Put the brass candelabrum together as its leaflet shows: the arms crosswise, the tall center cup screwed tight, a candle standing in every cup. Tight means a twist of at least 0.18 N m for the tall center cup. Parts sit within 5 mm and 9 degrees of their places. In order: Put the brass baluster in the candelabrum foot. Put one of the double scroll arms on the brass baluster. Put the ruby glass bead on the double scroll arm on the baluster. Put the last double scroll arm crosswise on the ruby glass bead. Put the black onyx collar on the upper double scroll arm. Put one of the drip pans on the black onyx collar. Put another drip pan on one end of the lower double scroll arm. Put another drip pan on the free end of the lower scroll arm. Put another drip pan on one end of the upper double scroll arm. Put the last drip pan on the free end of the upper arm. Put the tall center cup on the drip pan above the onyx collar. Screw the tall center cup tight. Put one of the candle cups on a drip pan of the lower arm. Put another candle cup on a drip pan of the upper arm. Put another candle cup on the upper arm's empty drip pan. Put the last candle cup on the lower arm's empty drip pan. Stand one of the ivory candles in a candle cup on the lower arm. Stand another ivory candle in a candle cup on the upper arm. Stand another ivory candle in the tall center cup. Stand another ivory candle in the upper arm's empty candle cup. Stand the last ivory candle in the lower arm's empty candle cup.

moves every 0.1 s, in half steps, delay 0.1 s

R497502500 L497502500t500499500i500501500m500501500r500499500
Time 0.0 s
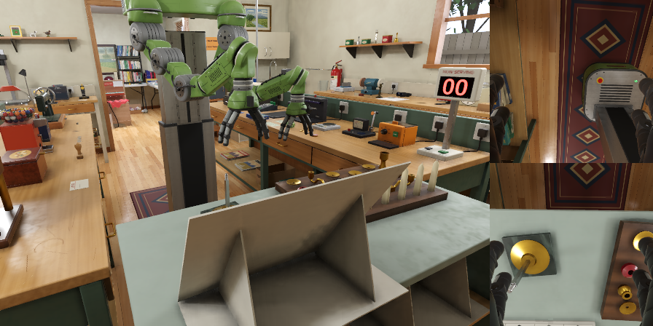C520 R499560483500600501587500550126t518426647i518574647m482574647r482426647e448526535 L555583580500600500413500450126t518574647i518426647m482426647r482574647e496541625

R494504501t500506500i500494500m500494500r500506500 L496502495500502500500t500494500i500506500m500506500r500494500
R487502500t500512500i500489500m500489500r500511500 L494500488502506501500t500488500i500512500m500512500r500488500
R479500502t500511500i500489500m500489500r500511500 L492500484504510501500t500489500i500512500m500512500r500488500
R476500502t500509499i500490499m500490499r500510499 L492502481504510501500t500491500i500511500m500511500r500489500
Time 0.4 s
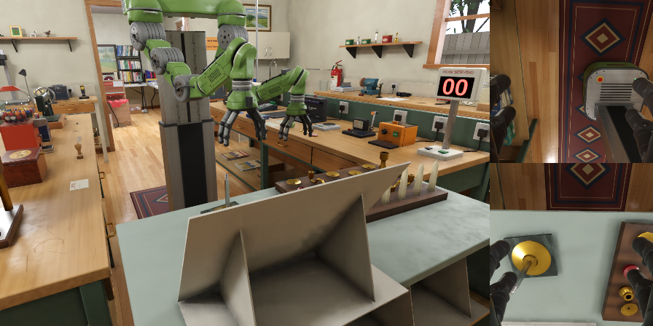C520 R497560483500600501587500550114t518435647i518565647m482565647r482435647e447526535 L555583578499600501412500452114t518565647i518435647m482435647r482565647e496541625

R473506502t500506500i500489500m500489500r500511500 L490504483503510502500t500494500i500511500m500511500r500489500
R477502500t500505500i500489500m500489500r500511500 L492500481503510502500t500495500i500511500m500511500r500489500
R454506501t500505500i500488500m500488500r500512500 L486502459508522503500t500495500i500511500m500511500r500489500
R417510500t500507500i500489500m500489500r500511500 L476506422516540505500t500493500i500511500m500511500r500489500
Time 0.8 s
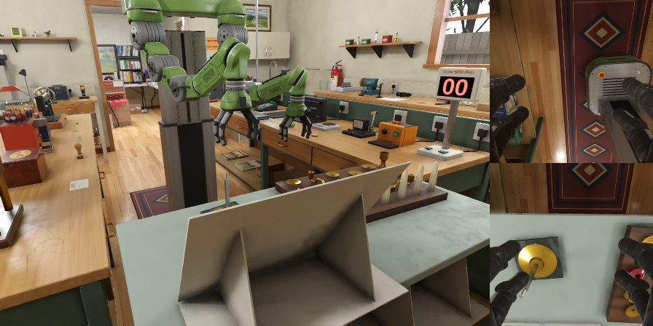C520 R492561483500600500587500550093t518443647i518552647m482552647r482448647e444527536 L553584574498600505408500460092t518556647i518448647m482448647r482552647e498540622

R390514500t500508500i500489500m500489500r500511500 L467504398521552506500t500492500i500511500m500511500r500489500
R385514496t500508500i500488500m500488500r500512500 L462500391522556504500t500491500i500512500m500512500r500488500
R384514495t500508500i500488500m500488500r500512500 L459500392522556501500t500491500i500511500m500511500r500489500
R382514497t500509500i500488500m500488500r500512500 L459504394521556498500t500491500i500505500m500505500r500495500
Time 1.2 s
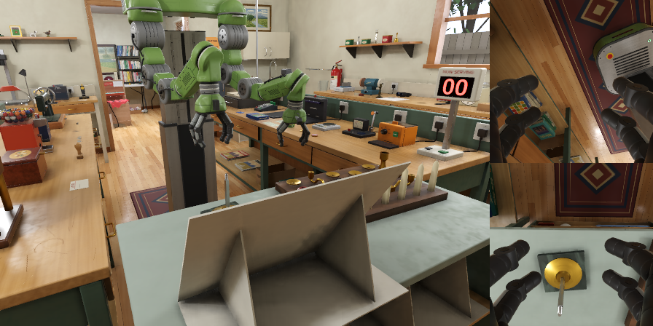C520 R471563483501600500587499550070t518453647i518539647m482539647r482461647e430529542 L547584553499598522400500497069t518547647i518461647m482461647r482538647e504534606

R383514500t500509500i500488500m500488500r500512500 L460504397521556496500t500492500i500504500m500504500r500496500
R388516503t500511500i500489500m500489500r500511500 L461504398520554493500i500501500m500501500r500499500
R388516503t500512500i500494500m500494500r500506500 L468504413516546492500t500490498i500517496m500517496r500483496
R389514502t500512500i500496500m500496500r500504500 L475504436509536494500t500498500i500501500m500501500r500499500
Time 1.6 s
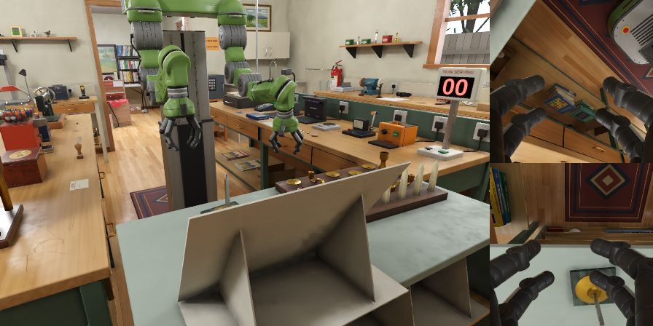C520 R446566483501600500587499550044t518465647i518525647m482525647r482475647e417532548 L539585531514592536407500536055t518537647i518466647m482466647r482534647e504529584

R386512502t500501499i500497499m500497499r500503499 L486502465505522496500t500494499i500506499m500506499r500494499
R386512502t500510497i500483494m500483494r500517494 L497502488t500500501i500493501m500493501r500507501
R386512502t500503500i500499500m500499500r500501500
R388512503i500503501m500503501r500497501
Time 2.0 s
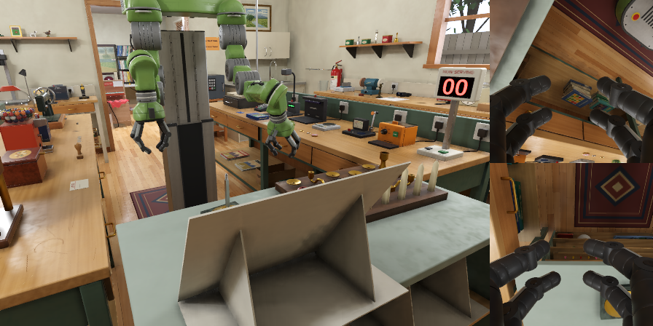C520 R422568483501600501587499550024t518475645i518516644m482516644r482484644e407533553 L536585524521590538412500548045t518532646i518471646m482471646r482529646e502526575

R390514503t500502500i500501501m500501501r500499501
R390514500t500501500i500504501m500504501r500496501
R391516498
R392518501t500500501i500504501m500504501r500496501
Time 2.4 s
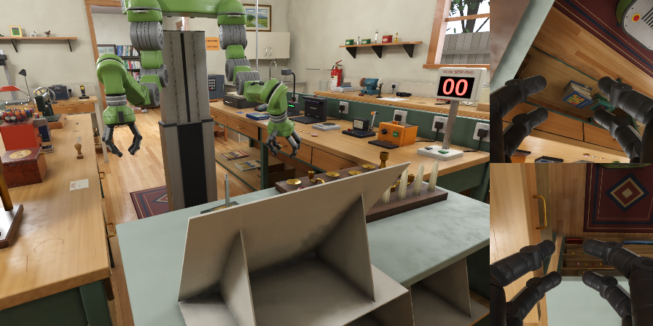C520 R398570483501600501587499550026t518477646i518520646m482520646r482480646e399534556 L536585524521590537412500548049t518533647i518468646m482468646r482532646e502526575

R390516503
R390510503
R406504502
R433504502
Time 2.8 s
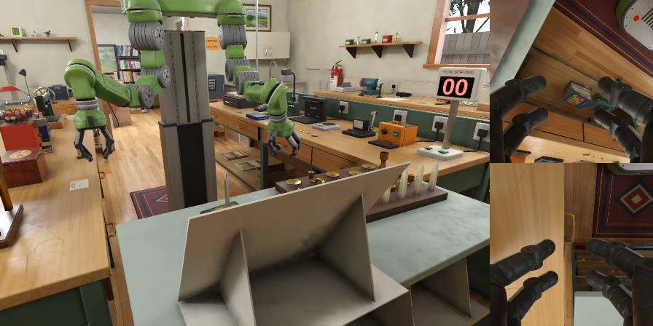C520 R375573483501600501587499550029t518477647i518522647m482522647r482478647e392535555 L536585524521590537412500548049t518533647i518468646m482468646r482532646e502526575

R462504501
hold
hold
hold
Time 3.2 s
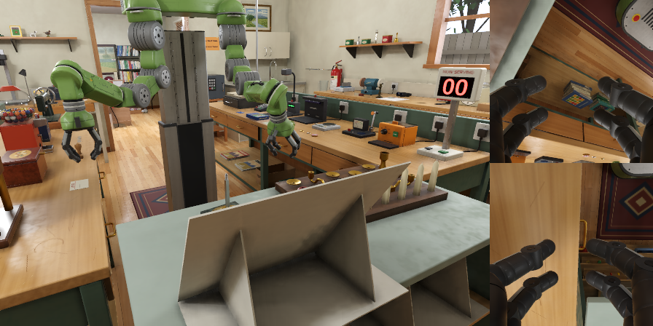C520 R368573483500600501587499550029t518477647i518522647m482522647r482478647e389534553 L536585524521590537412500548049t518533647i518468646m482468646r482532646e502526575

R500500503
hold
hold
R499502504 L499502504
L501504506
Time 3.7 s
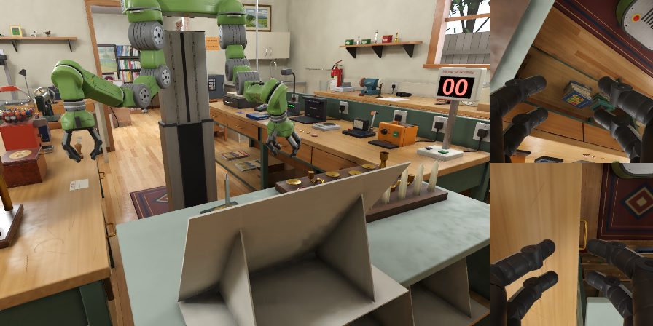C520 R368573483500600501587500550029t518477647i518522647m482522647r482478647e389534553 L536585524521590537412500548049t518533647i518468646m482468646r482532646e502526575

R502500504
hold
hold
hold
B505499500
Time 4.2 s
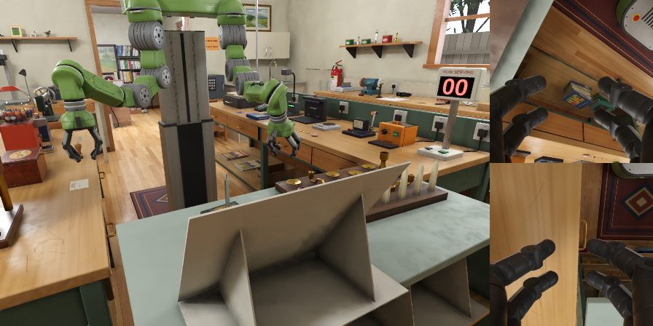C520 R368573483500600501587500550029t518477647i518522647m482522647r482478647e389534554 L536585525521590537412500548049t518533647i518468646m482468646r482532646e502527576

B513499499
B523498498
B531496497
B538495496
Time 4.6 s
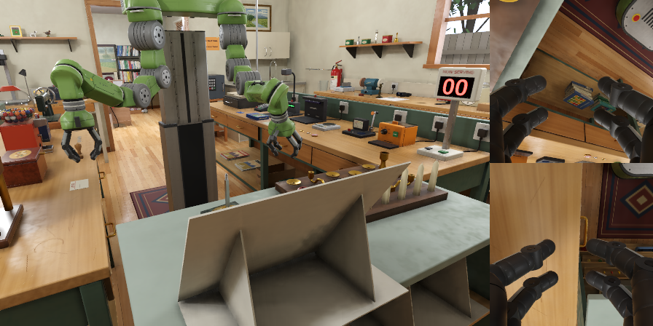C520 R369572480500600500587499550029t518477647i518522647m482522647r482478647e391534549 L538584521521591537412501548049t518533647i518468646m482468646r482532646e504526571

B543495496
B548495496
B551494495
B552494495
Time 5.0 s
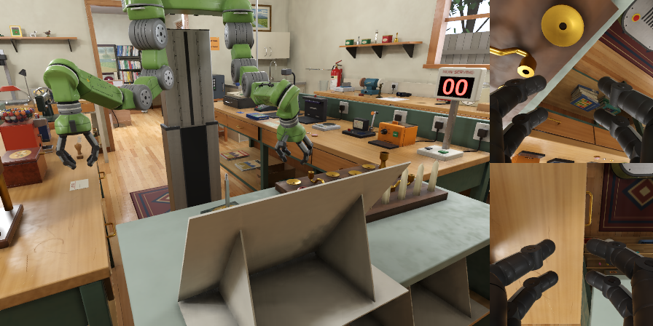C520 R375573462500600501587500549029t518477647i518522647m482522647r482478647e397534533 L544585502521590537413500549049t518533647i518468646m482468646r482532646e510526553

B551494495
B549494496
B546495496
B542496496
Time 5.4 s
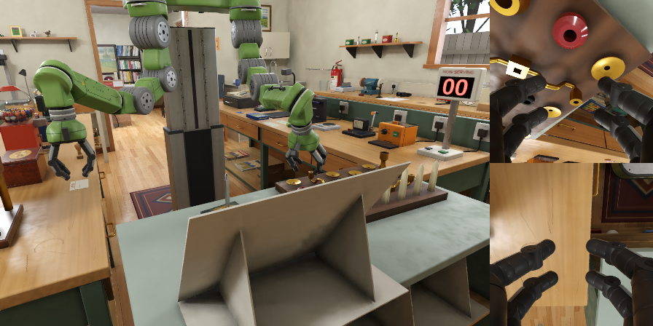C520 R381573443500600501588500547029t518477647i518522647m482522647r482478647e404534513 L551585480522590537414500550049t518533647i518468646m482468646r482532646e518527532

B536496496
B528496497
B519498498
B510499499
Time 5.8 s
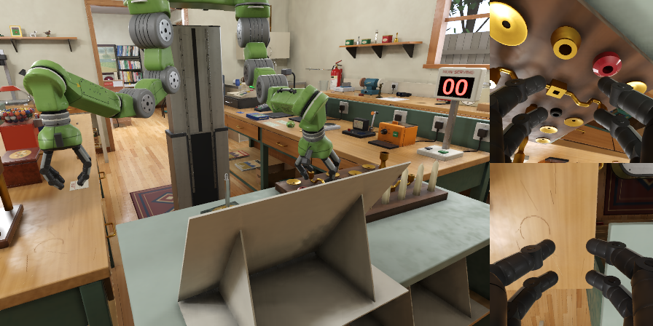C520 R386574429500600501589500546029t518477647i518522647m482522647r482478647e409534500 L556586464522590537414500551049t518533647i518468646m482468646r482532646e523527517

hold
hold
hold
hold
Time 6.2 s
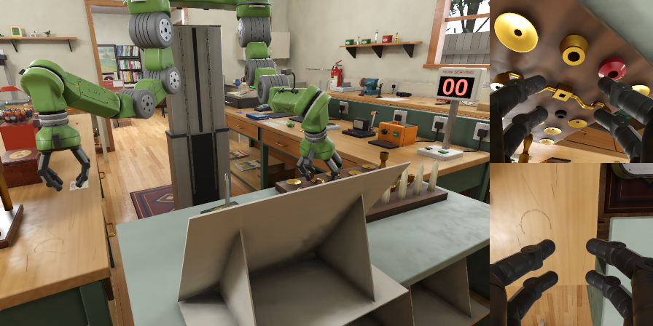C520 R386573428500600501589500546029t518477647i518522647m482522647r482478647e410534497 L556585462522590536414500551049t518533647i518468646m482468646r482532646e524527515

hold
hold
hold
hold
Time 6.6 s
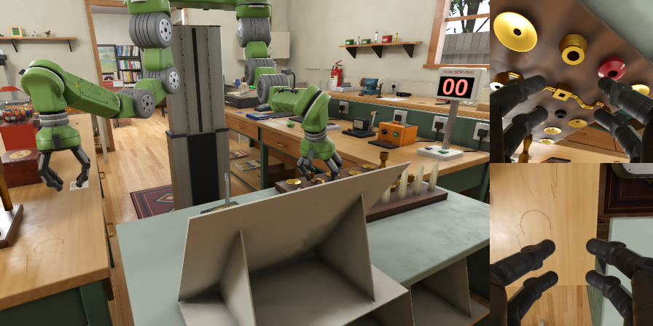C520 R386573427500600501589500546029t518477647i518522647m482522647r482478647e410534497 L556585462522590537414500551049t518533647i518468646m482468646r482532646e524527514

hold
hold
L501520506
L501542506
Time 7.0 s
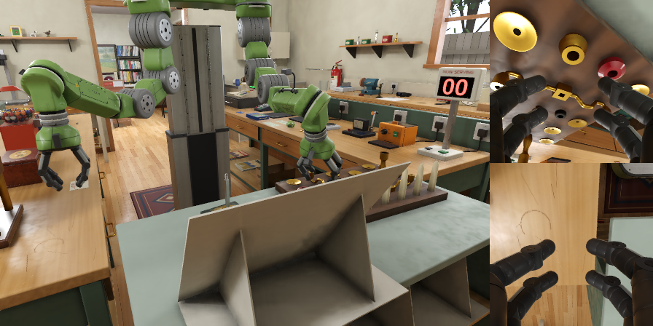C520 R386573428500600501589500546029t518477647i518522647m482522647r482478647e410534497 L556585462522590536414500551049t518533647i518468646m482468646r482532646e524527515

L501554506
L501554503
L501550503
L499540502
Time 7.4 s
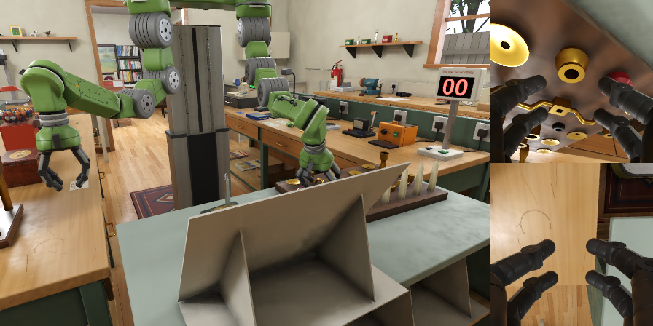C520 R386573427500600501589500546029t518477647i518522647m482522647r482478647e410534497 L556595463522590537414500551049t518533647i518468646m482468646r482532646e524530514

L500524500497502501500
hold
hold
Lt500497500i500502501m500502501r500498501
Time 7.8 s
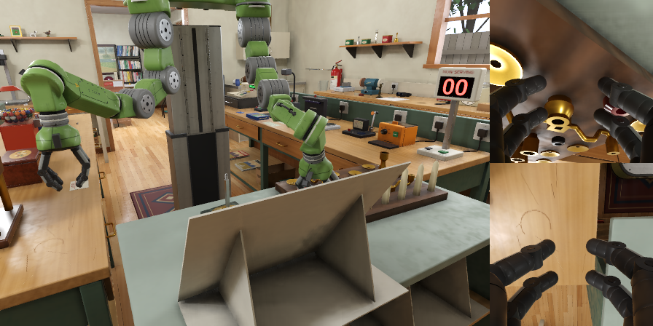C520 R386573427500600501589500546029t518477647i518522647m482522647r482478647e410534497 L556600462522591536414500552049t518533647i518468646m482467646r482532646e524531514

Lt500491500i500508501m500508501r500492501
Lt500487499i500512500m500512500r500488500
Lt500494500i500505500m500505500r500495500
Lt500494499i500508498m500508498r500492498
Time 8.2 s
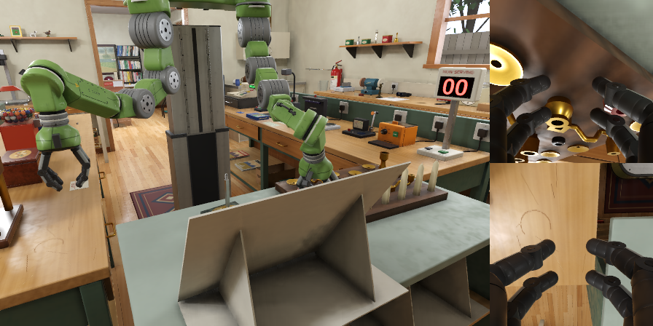C520 R386573427500600501589500546029t518477647i518522647m482522647r482478647e410534497 L556600462522591536415500552035t518525647i518474647m482474647r482526647e524531514

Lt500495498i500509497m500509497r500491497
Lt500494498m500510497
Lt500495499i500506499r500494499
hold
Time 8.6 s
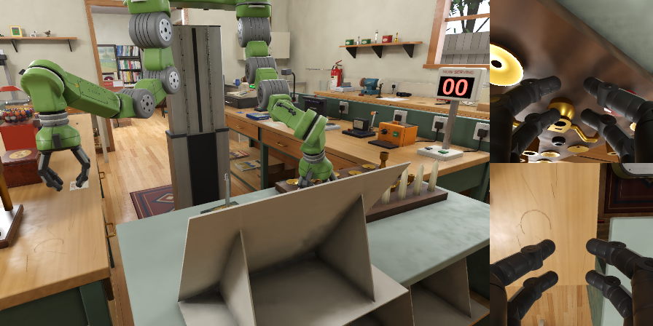C520 R386573427500600501589500546029t518477647i518522647m482522647r482478647e410534497 L556600462522591536415500552018t518518645i518483644m482483645r482517644e524531514

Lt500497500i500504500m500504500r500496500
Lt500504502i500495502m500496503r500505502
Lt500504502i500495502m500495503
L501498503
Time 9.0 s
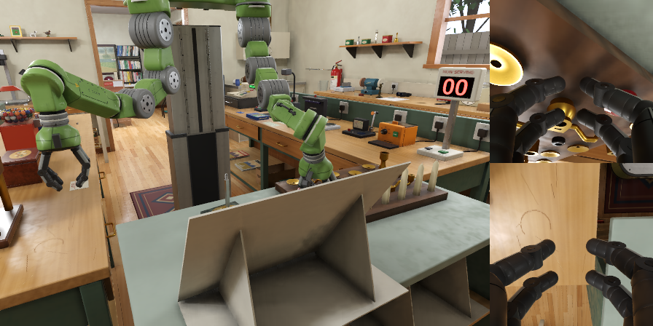C520 R386573427500600501589500546029t518477647i518522647m482522647r482478647e410534497 L556600462522591536415500552016t518517646i518485645m482485645r482515645e524531514

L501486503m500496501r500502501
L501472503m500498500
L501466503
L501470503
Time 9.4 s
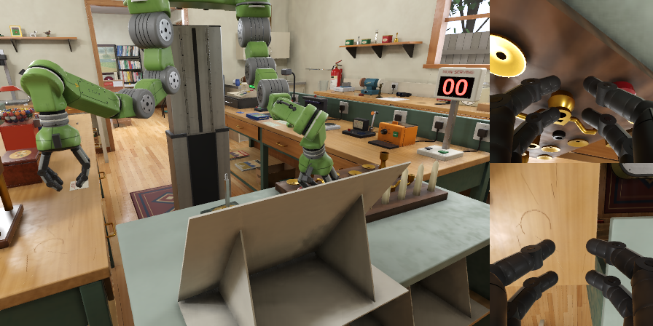C520 R386573427500600501589500546029t518477647i518522647m482522647r482478647e410534497 L556596462522591536415501552021t518519647i518482646m482481647r482519647e524531515

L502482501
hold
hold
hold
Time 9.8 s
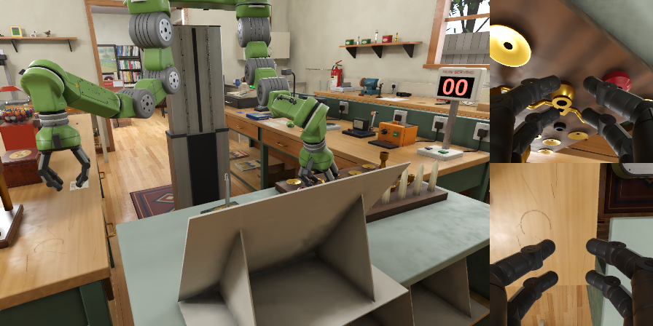C520 R386573428500600501589500546029t518477647i518522647m482522647r482478647e410534497 L556593462522591536415500552021t518519647i518482646m482481647r482519647e524529515

L511500515500496500500m500501500
L521496529500492500500t500503500i500497500m500498500r500503500
L534492543500488500500t500508500i500491500m500492500r500508500
L540490547500486500500t500513500i500486500m500487500r500513500
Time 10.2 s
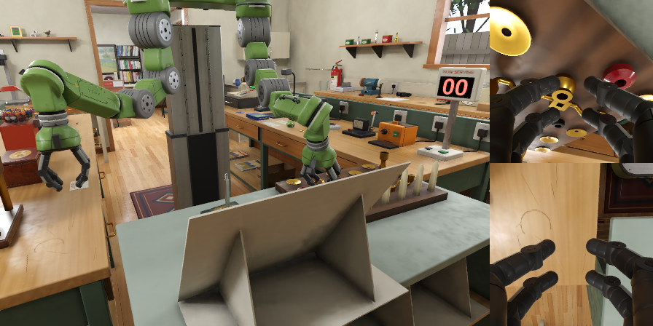C520 R386573427500600501589500546029t518477647i518522647m482522647r482478647e410534497 L559592466521591537413501549024t518520647i518480646m482480647r482520647e525530517

L535492541502488501500t500511500m500488500r500512500
L524496529502492501500e512502511
L511498515m500497500r500503500e507502505
L504500505500498500500e503498499
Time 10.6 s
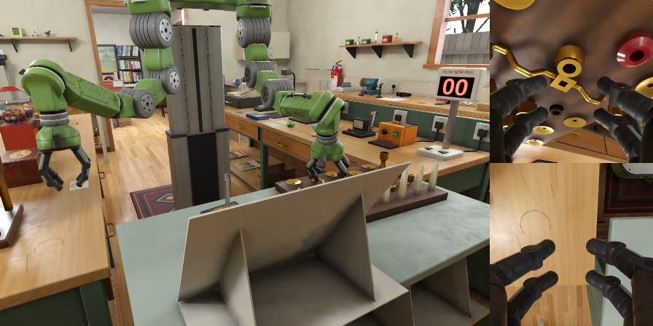C520 R386573428500600501589500546029t518477647i518522647m482522647r482478647e410535497 L565590473517591538409500542049t518532647i518468646m482467647r482533647e528531521

L502500501e501494496
Le501496496
hold
hold
L502524501
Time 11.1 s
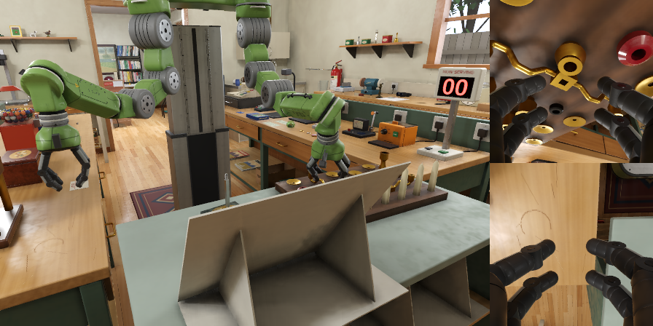C520 R386573427500600501589500546029t518477647i518522647m482522647r482478647e410535497 L565590473517591538409500541049t518533647i518467646m482467647r482533647e528532522

L502546501
L502550501
L502542501
L502526501
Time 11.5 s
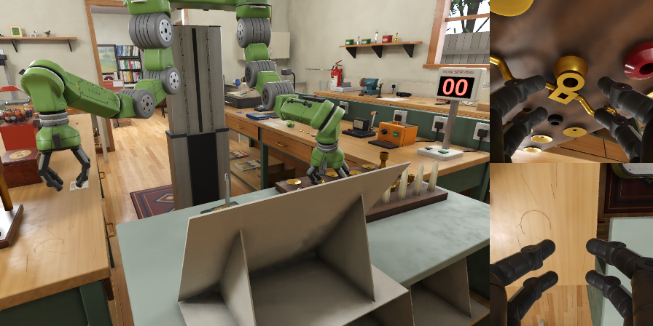C520 R386573428500600501589500546029t518477647i518522647m482522647r482478647e410535497 L565597473517591539409500541049t518533647i518467646m482467647r482533647e528534521

hold
L501502503498500499500
Lt500497500i500502500m500503500r500497500
Lt500491500i500508500m500508500r500491500
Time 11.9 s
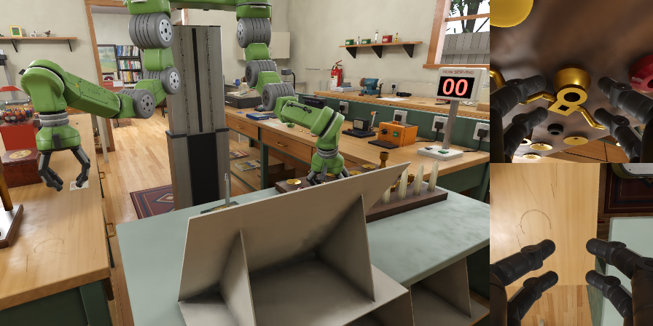C520 R386573427500600501589500546029t518477647i518522647m482522647r482478647e410535497 L566600473517591539409500541049t518533647i518467646m482467647r482533647e528535521

Lt500487500i500512500m500512500r500488500
Lt500492500i500512500m500511500r500489500
Lt500499500i500505500m500505500r500494500
Lt500495498i500504499m500503499r500497499
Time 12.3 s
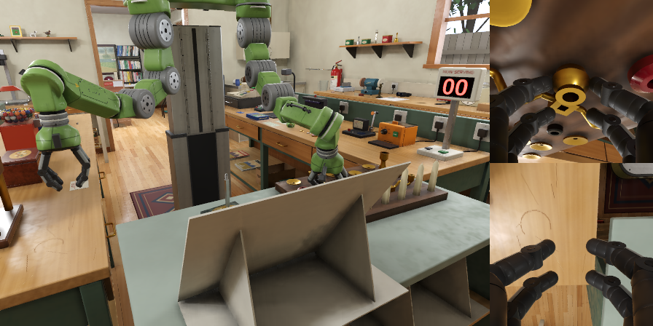C520 R386573427500600501589500546029t518477647i518522647m482522647r482478647e410535497 L565600473518591538409500541033t518524647i518475647m482477647r482522647e528535521

L501502503t500488496i500513496m500510496r500490496
Lt500482494i500521492m500518493r500482492
Lt500481493i500524490m500519492r500481491
Li500526490r500486494
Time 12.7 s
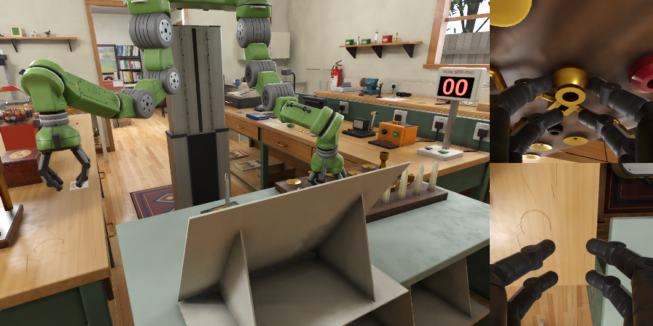C520 R386573427500600501589500546029t518477647i518522647m482522647r482478647e410535497 L565600473518591538409500541030t518522647i518476647m482488643r482512643e528535521

L502498501t500482493m500507497r500493497
L502486501r500493498
L501470503
L499466504
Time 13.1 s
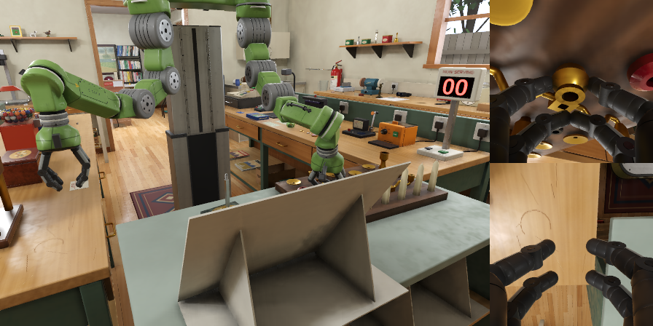C520 R386573427500600501589500546029t518477647i518522647m482522647r482478647e410535497 L566599473518591538409500541029t518521646i518476647m482494641r482505641e528534521

L499470504
L501482503
hold
hold
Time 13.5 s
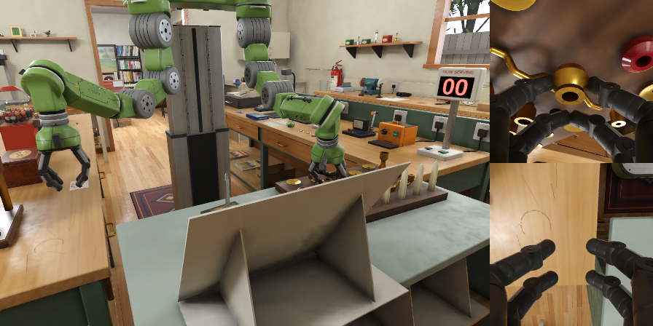C520 R386573428500600501589500546029t518477647i518522647m482522647r482478647e410535497 L565593473518591538409500541029t518521646i518476647m482493641r482505641e528533522

hold
hold
L496476502500502500500
L488450499500504500500
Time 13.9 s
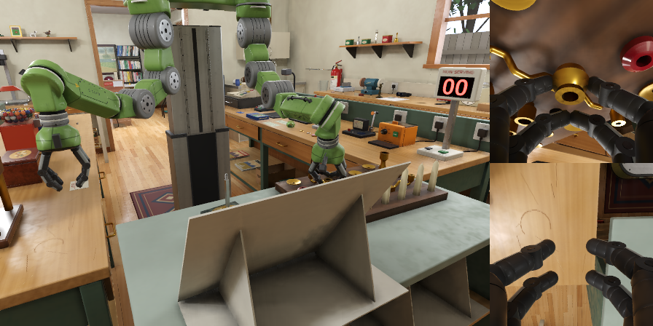C520 R386573427500600501589500546029t518477647i518522647m482522647r482478647e410535497 L566593473518591538409500541029t518521646i518476647m482493641r482505641e528532522

L461438493500514500500
L431444487500524500500
L405458479500530500500t500483494i500525491m500507498r500495498
L392472474502534501500
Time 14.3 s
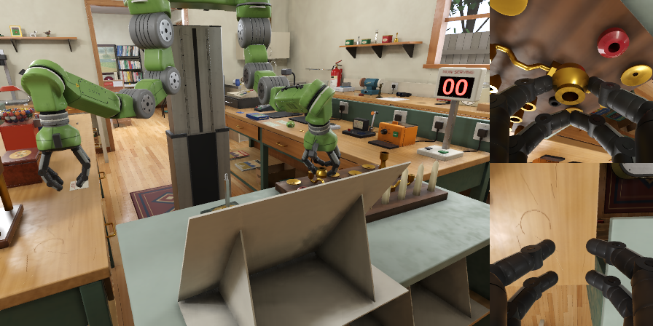C520 R386573428500600501589500546029t518477647i518522647m482522647r482478647e410535497 L558581471522591536414501550029t518521646i518476646m482493641r482505641e523528523

L390480473502536501500
L391482471502536501500t500484495i500523492m500505498r500495498
L392482470502536501500t500485495i500522492m500504498r500497498
L393480468500536500500t500486495i500520493m500502498r500498499
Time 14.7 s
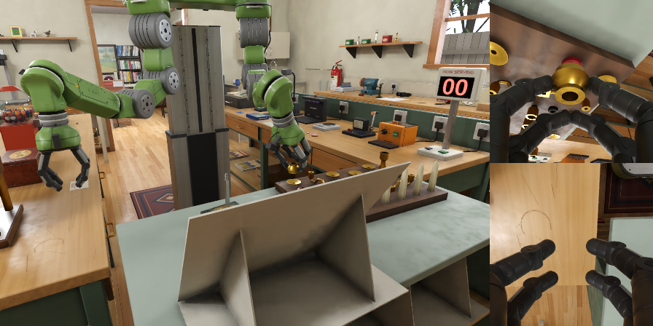C520 R386573427500600501589500546029t518477647i518522647m482522647r482478647e410535497 L535576465531590530430500571029t519521647i518476647m482494642r482506642e512525523

L393478468499536502500t500488496i500518494m500500499r500501500
L393478468499536502500t500489497i500516495m500499501r500501501
L392478470499534502500m500499501
L396480472499534502500i500517495
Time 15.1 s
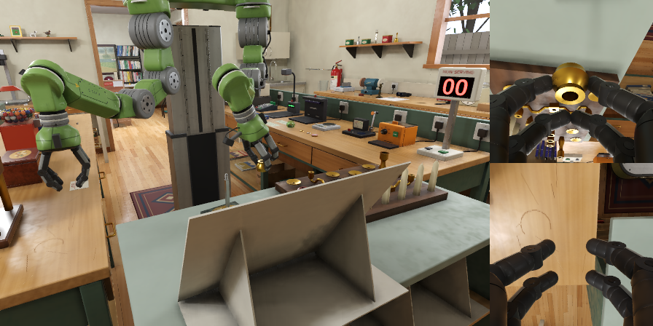C520 R386573427500600501589500546029t518477647i518522647m482522647r482478647e410535497 L512571457538590521451500587030t519522647i518476647m482492642r482507642e500522521

L418484478500528500500i500516495r500501500
L445490484500518500500t500490497i500514496m500498501r500502501
L473494493499510502500t500492497i500512496m500496501r500504501
Li500511497m500495501r500505501
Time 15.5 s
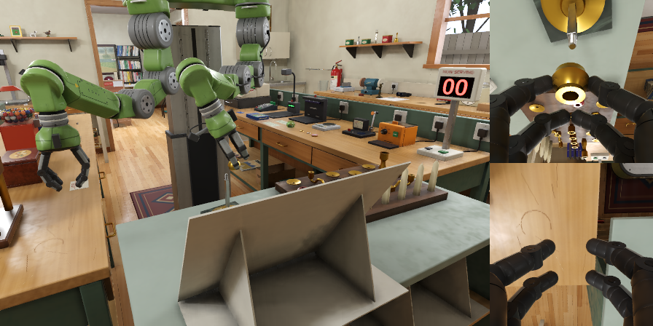C520 R386573427500600501589500546029t518477647i518522647m482522647r482478647e410535497 L494568451541590513469500595030t519522647i518476647m482492643r482508643e491519517

Lt500493498i500510497m500496501r500504501
Lt500491497i500513496m500501500r500499500e501462496
Lt500486495i500520493m500508497r500492497
Lt500482493i500525490m500513494r500487494
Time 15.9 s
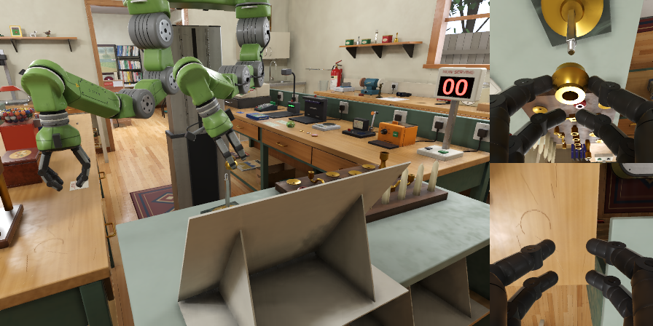C520 R386573428500600501589500546029t518477647i518522647m482522647r482478647e410535497 L493567451541590512471500596030t519522647i518475647m482487644r482512644e491519517

L491504499t500483494i500525491r500490495
L477510494t500484495i500523492m500505498r500494498e487484487
L476516496t500486495i500521493m500503499r500497499e486482485
L487516498t500487496i500520494m500502500r500498500
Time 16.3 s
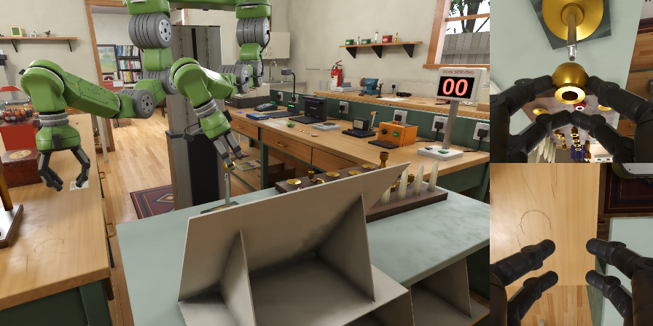C520 R386573428500600501589500546029t518477647i518522647m482522647r482478647e410535497 L491568450541590512471500596029t519521647i518476646m482494641r482506641e490518516

L496522502t500489497i501517495m500500501r500501501
L501526503499500502500t499490497i501515496m500498501r500502501
L502532504t499492498i501513497m500496502r500504502
L502534504t500493498i501510497m500494502r500506502
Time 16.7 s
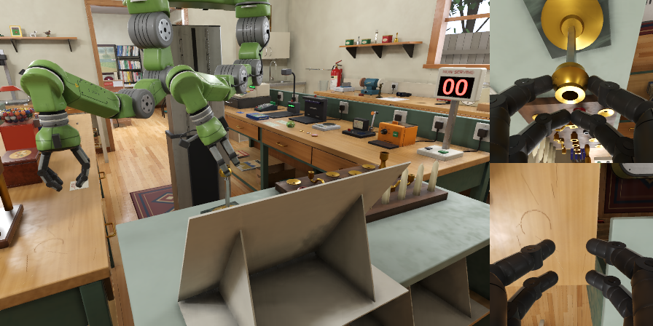C520 R386573427500600501589500546029t518477647i518522647m482522647r482478647e410534497 L489573450541590512471500596030t519521647i518476647m482492643r482507643e489518515

L502528504t500494498i501509498m500494502r500506502
L501514503t500495499i501508498m500494502r500506502
Li501507498
Lt500494498i501509497m500499500r500501500
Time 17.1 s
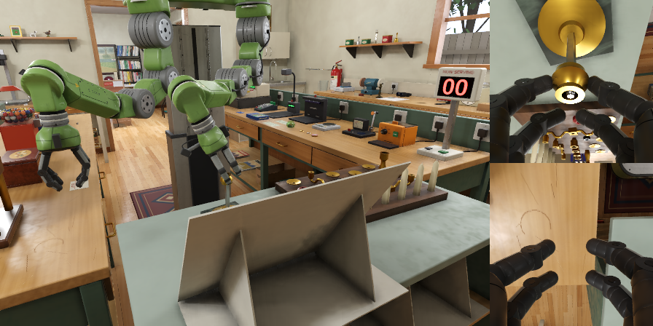C520 R386573427500600501589500546029t518477647i518522647m482522647r482478647e410534497 L489578450541591512471500596030t518522647i518475647m482486645r482513645e489521516

Li500505499m500501500
L502502504t500502500i500499501m500497501r500504501
hold
L516500509499498502500t500508501i500493502m500492501r500509502
